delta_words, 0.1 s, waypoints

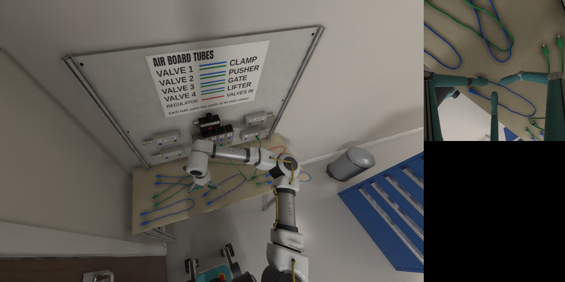R -36 817 300, 7 99 7, 81 -10 58, 27, tips 0 -19 167, 17 10 167, -18 11 168. Base. Head -16 53. Camera 862, 0 80 59, 100 0 0

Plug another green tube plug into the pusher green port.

R right 4 up 6 away 31 tipaway 4 ccw 15 tipright 3t500501499i500500500m500501500 B500500500 E500500
